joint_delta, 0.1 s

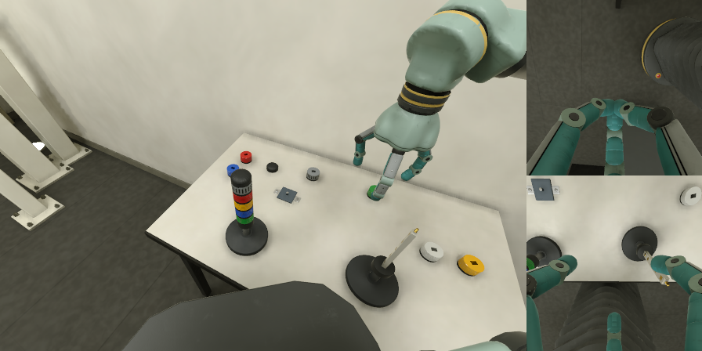R joints 121 62 -101 124 -109 118 -2, 371 -299 1075, 0 0 -100, -92 -39 0, 92, tips 0 -54 147, 46 27 147, -47 27 147. L joints 122 77 -91 120 -128 147 -103, 330 402 1112, 0 1 -100, 0 -100 -1, 0, tips 0 6 146, 5 -2 147, -5 -2 146. Torso joints 353. Base. Head -10 45. Camera 105 -15 1390, 69 -12 -71, -18 -98 0

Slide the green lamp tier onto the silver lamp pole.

R500502497494497501494498t500502500i498499500m502499500 L500500500500500500501550t500469476i463521460m537521461 B500500500 E501500
